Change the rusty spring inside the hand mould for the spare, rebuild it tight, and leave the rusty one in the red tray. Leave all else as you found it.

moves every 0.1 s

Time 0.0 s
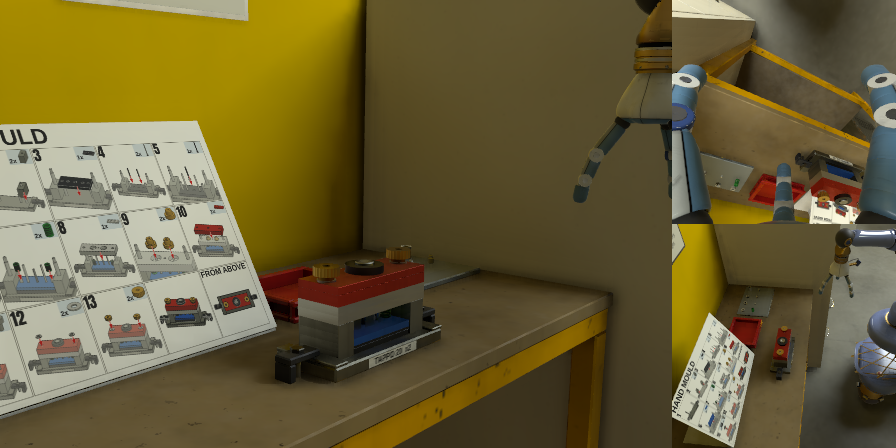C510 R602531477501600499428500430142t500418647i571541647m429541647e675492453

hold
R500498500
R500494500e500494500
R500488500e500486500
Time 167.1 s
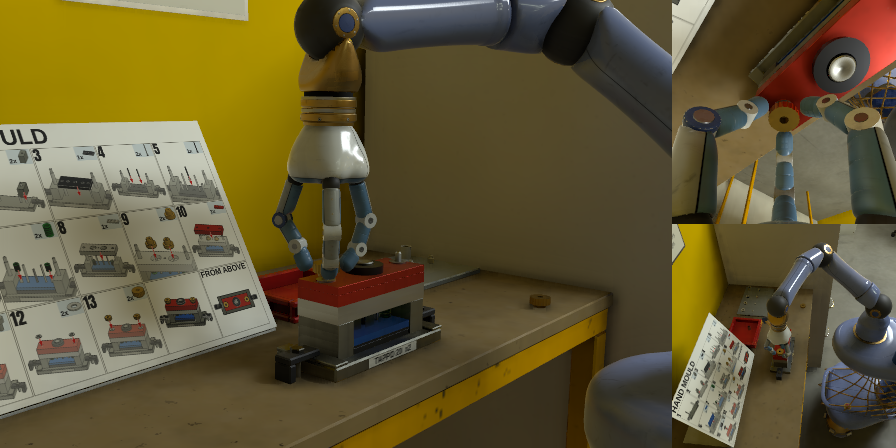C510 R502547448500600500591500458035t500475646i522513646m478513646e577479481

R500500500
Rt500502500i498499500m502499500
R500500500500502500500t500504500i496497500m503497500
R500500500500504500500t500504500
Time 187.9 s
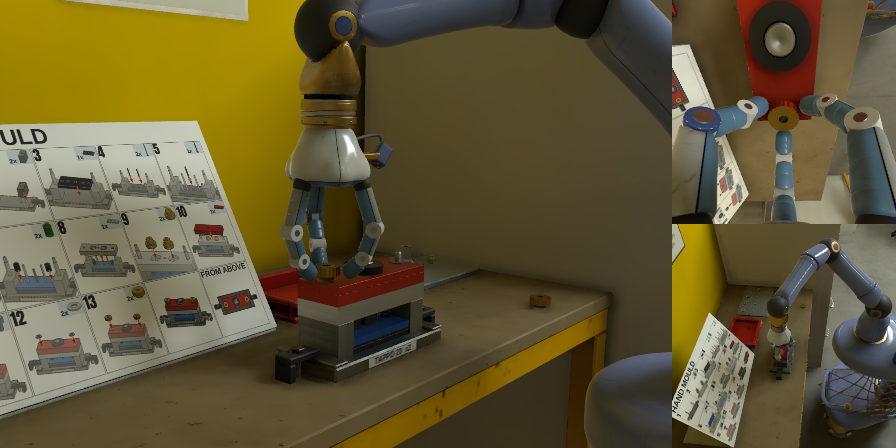C510 R502547448500600500538500408035t500475647i523513647m478513647e578472475

R501500501500442500500
R500500500500446499500
R500500499501467500500
hold
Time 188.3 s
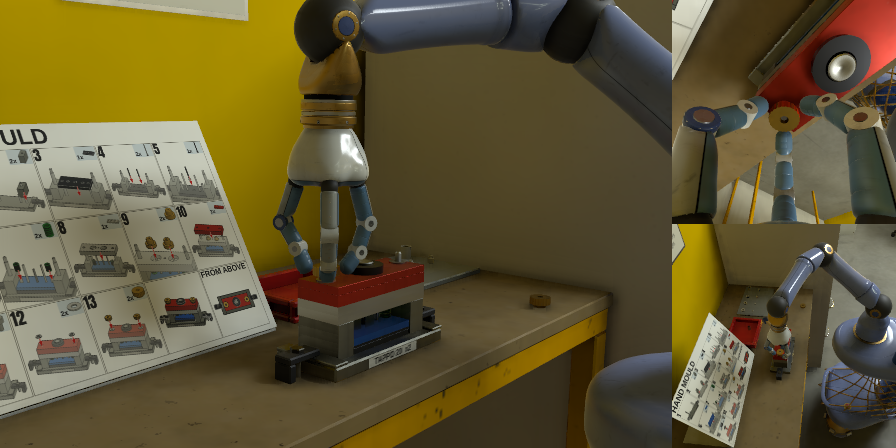C510 R502548448500600500590500457035t500475647i523513647m478513647e577479481

R501500500500499500500
hold
Rt500503500i497499500m502499500
R500500500500502500500t500505500i495497500m504498500
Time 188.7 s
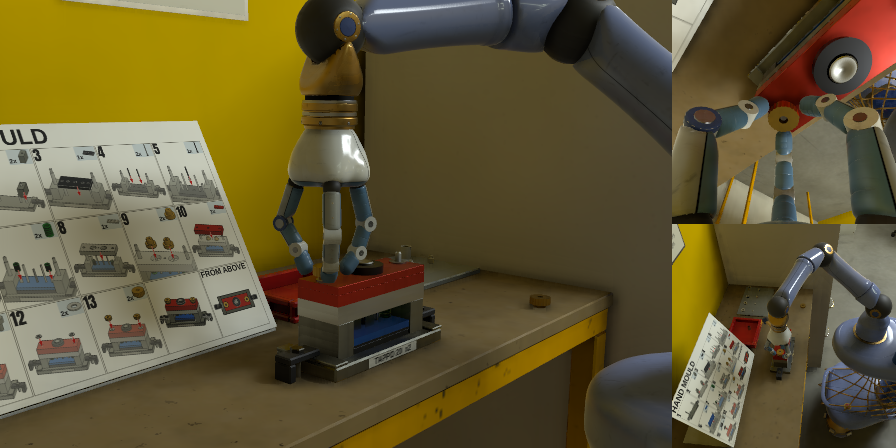C510 R502548448500600500591500458033t500476647i521512647m479512647e577479481

R500500500500504500500t500505500m504498500
R500499500500507500500t500505500i495497500m504498500
R500499500500510500500t500500499i499500500m504497500
R500500500500519500500t500506497i492496496m507496497e501497498
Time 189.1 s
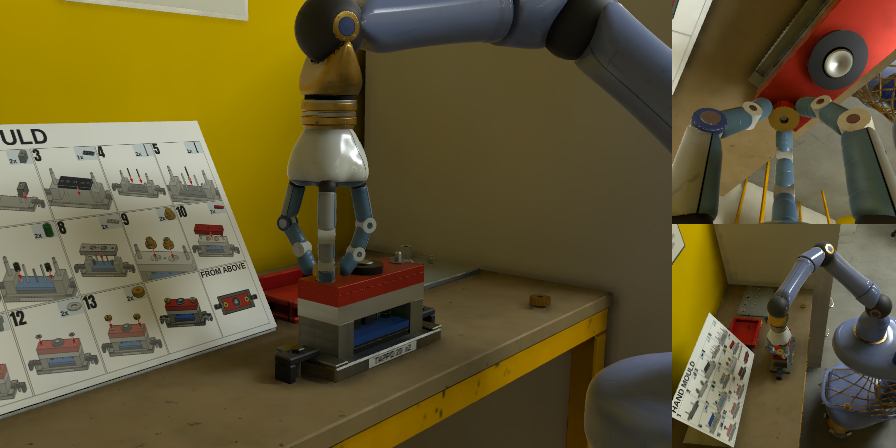C510 R502548448500600501584500446027t500478647i519511648m482511647e577478480

R500500500500529500500t500517492i478488487m520488488
R500500500499538500500t500527485i467482476m531482477
R500499500499546501500t500529483i465480473m533480473
R500499500500550500500
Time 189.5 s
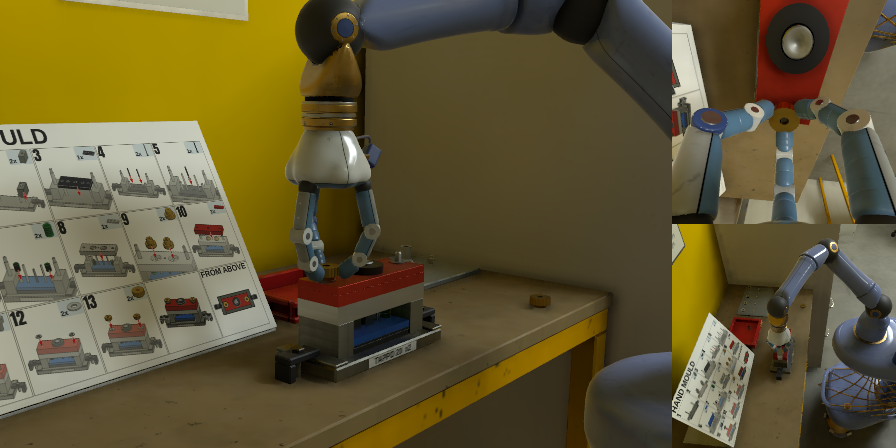C510 R502548448500600500536500407023t500481646i517510646m484510646e578473476

R500499500500550500500t500527484e502487486
R500498500500550501500
R500498500500550500500
R500499500499550500500
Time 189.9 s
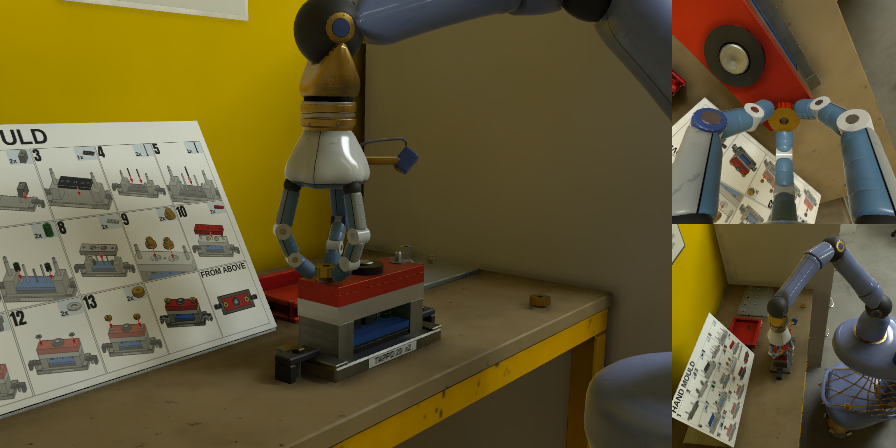C510 R502548448501600501461501408023t500481646i517510646m484510646e579467469

R500499500499550501500e503490486
R500498500500550501500
R500498500500548500500
R500498500500540500500
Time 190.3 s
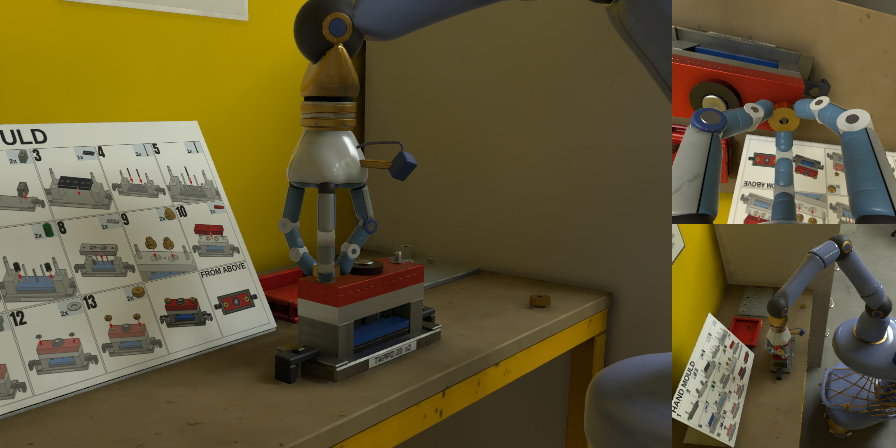C510 R502548448501600500409501458023t500481646i517509646m484510646e579463462

R500498500500532501500
R500499500500530501500
R500498500500529500500e500497495
R500498500500528500500
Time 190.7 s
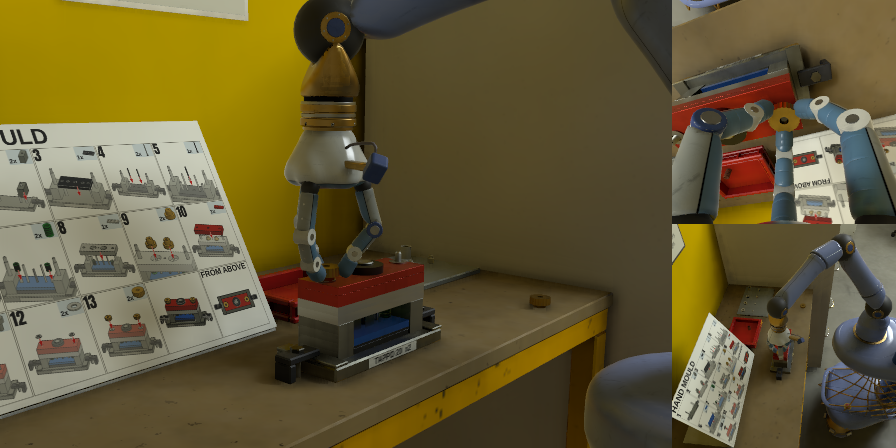C510 R502548448501600501400501502023t500481646i517509646m484510646e579461459

R500499500500528501500
R500498500500528501500
R500498500500529500500
R500498500499529500500
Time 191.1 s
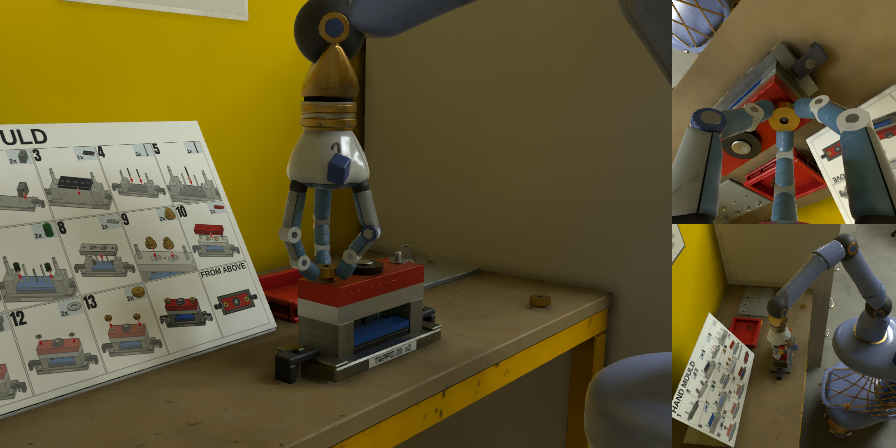C510 R502548448501600500410500544023t500481646i518508646m484511646e579460455

R500498499500529501500
R500498500500529501500
R500498499500527500500i464483473m530478475
R499498500500520500500
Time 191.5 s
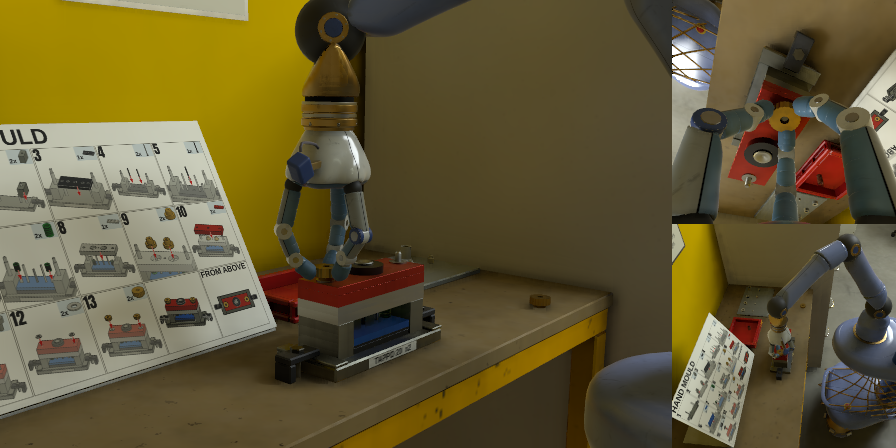C510 R502548448501600500436500577023t500481646i518507646m485512646e579458452

R499498499500513500500
R500498500500511501500i463485473m529475475
R500498500500510501500
R500498500500509500500i463488474m528473474
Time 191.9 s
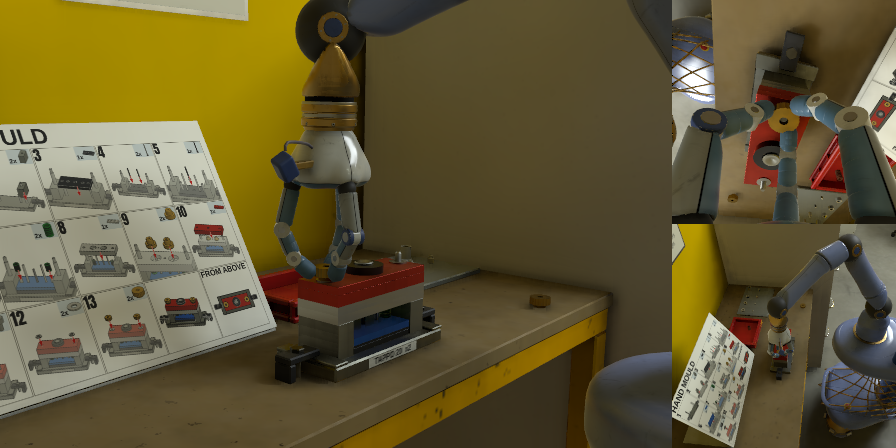C510 R502548448500600500449500586023t500481646i518505646m486514646e579458451

R500498500500509500500
R500498500500510500500i462491474m527471474
R501498500500510500500
R500500500500496500500i462492474m526469473
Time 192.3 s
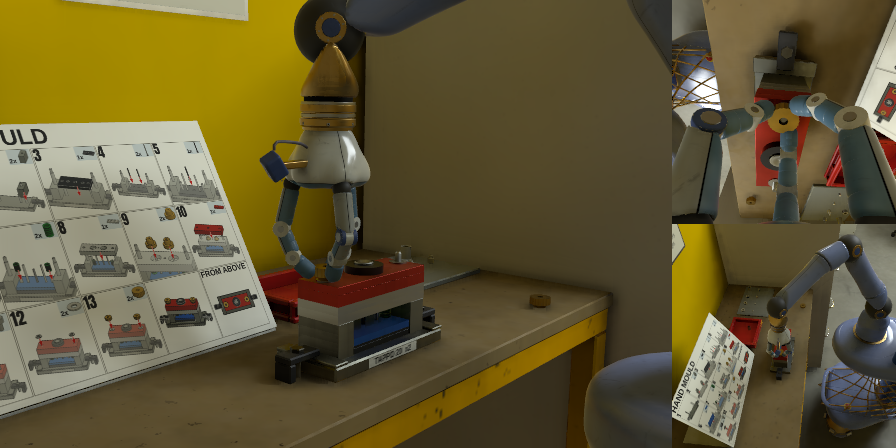C510 R502548448500600500459500591022t500481646i518504646m486514646e579458450

hold
R501499500
hold
Rt501527484i462492474m527469473
Rt500516493i477494488m520484487
R501498500t500502499i498499499m502498499
R501498500500501501500t500499500i501500500m499500500
